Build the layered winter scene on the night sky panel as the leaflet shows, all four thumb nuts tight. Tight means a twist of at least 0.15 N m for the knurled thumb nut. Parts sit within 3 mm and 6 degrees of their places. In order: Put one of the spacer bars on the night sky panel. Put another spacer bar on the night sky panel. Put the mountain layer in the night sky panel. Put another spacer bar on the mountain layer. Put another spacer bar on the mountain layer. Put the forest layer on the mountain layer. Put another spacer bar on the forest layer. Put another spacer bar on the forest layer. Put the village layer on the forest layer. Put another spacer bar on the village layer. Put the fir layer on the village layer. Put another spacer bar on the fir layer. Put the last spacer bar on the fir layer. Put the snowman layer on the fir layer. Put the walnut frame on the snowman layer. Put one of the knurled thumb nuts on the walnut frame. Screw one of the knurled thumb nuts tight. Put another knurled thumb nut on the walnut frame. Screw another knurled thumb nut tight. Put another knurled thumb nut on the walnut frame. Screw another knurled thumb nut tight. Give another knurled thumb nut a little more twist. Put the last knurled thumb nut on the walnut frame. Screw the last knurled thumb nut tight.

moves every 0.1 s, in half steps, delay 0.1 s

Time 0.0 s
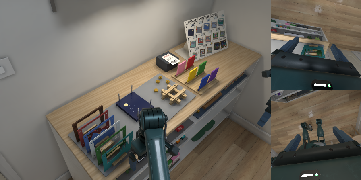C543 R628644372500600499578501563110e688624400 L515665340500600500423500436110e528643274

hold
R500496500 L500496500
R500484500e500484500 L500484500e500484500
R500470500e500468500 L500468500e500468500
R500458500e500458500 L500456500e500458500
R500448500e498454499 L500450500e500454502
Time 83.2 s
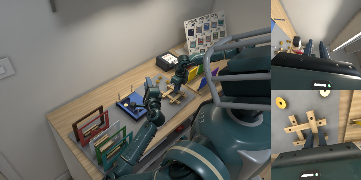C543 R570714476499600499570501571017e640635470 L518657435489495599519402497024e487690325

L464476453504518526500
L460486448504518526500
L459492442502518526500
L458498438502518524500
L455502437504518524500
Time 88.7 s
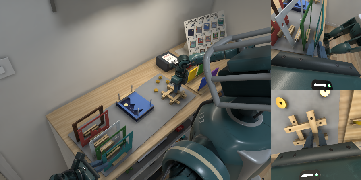C543 R570714476499600499570501571017e640635470 L475703354562548562571500430008e483652262

hold
hold
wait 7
R500484500
R500468500
R498454499500504500500
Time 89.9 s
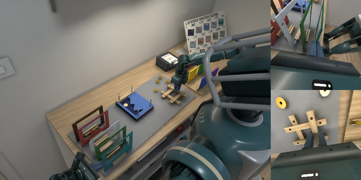C543 R569713476499600499570501571017e641634470 L475703354562548562571500430001e483653262

R493446496500510500500
R487454489500520498500
R482470484500528498500
R479480483500530500500
R477484483500530500500
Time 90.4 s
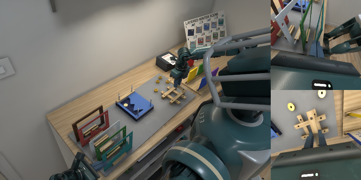C543 R567701474500600500579500561017e640631470 L475703354562548562571500430001e483653262

R478486485500530500500
R480488484500532500500
R479486483500532500500
R479484483500530500500
R480486484500530500500e480486503
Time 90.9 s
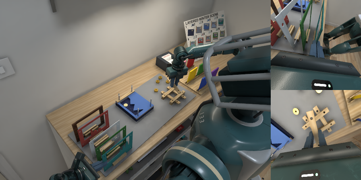C543 R561697469500600500594500534017e635630471 L475703354562548562571500430001e483653262

R480486484500530500500e480486503
R477488481500532500500e478490503
R474490480500532500500e474492502
R471492476500530502500e469492501
R467494473500530502500
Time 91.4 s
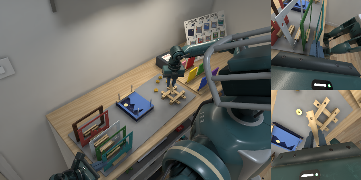C543 R555693464500600500600500505017e628627471 L475703354562548562571500430001e483652262

R461498468498530500500
R458502465498530500500
R456502464500532500500
R456500464500532500500
R453502462500530500500
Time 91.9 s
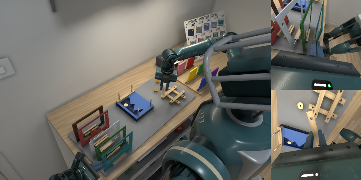C543 R544693455500600500597500476017e616625472 L475703354562548562571500430001e483653262

R453502462500530500500
R454502464500530502500e446490491
R456502464500530502500
R456502464500532500500
R456504464500532500500
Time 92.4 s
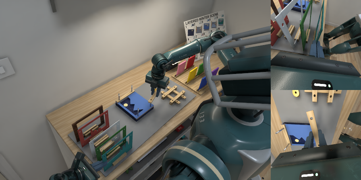C543 R531693445499600501586501448017e601624469 L475703354562548562571500430001e483652262

R456506464500528500500
R458508465498524500500
R469512477500516502500
R483514488500506502500
R490512492
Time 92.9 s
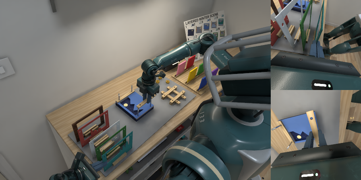C543 R520695436500600501570501429017e587625465 L475703354562548562571500430001e483652262

R495508495
R498504499
hold
hold
hold
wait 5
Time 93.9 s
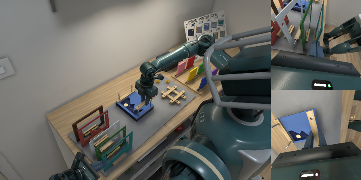C543 R518697435499600500570501429017e586626464 L475703354562548562571500430001e483652262

hold
R500502498
R500504498
R500506498
R500510500
R500512500
R500512500
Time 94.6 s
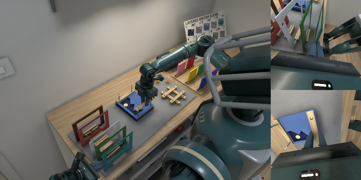C543 R518699434499600500570501429017e585626464 L475703354562548562571500430001e483652262

R500510500
R500510500
R500512500
R500512500
R500510500
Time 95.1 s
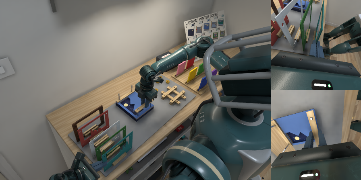C543 R518702434499600500570501429017e585628464 L475703354562548562571500430001e483652262

R500510500
R500510500
R500512500
R500512500
R500512500
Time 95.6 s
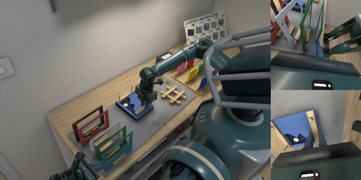C543 R518705434499600500570501429017e585630464 L475703354562548562571500430001e483652262

R500510500
R500510500
R500512500e495500497
R500512500
R500510500
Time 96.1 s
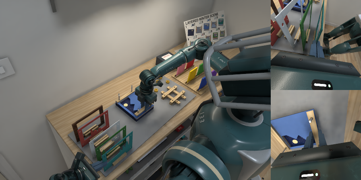C543 R518708434499600500570501429017e584631464 L475703354562548562571500430001e483652262

R500512500
R500512500
R500512500
R500512500
R498508500
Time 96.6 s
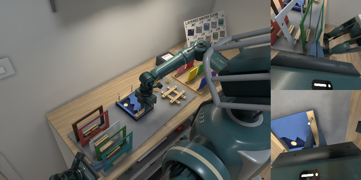C543 R518711434499600500570501429017e584632464 L475703354562548562571500430001e483653262

hold
hold
R500500500500500500517
hold
hold
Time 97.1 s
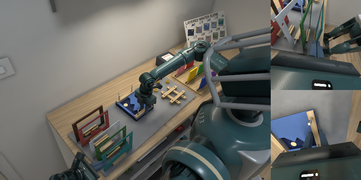C543 R518712434499600500570501429028e583633464 L475703354562548562571500430001e483653262

hold
hold
hold
R500484500
R500466500
R500448500
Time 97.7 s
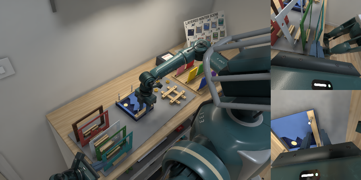C543 R518710434499600500570501429034e583632464 L475703354562548562571500430001e483653262

R502436500
R507430504
R517438510
R539464523
R559492537
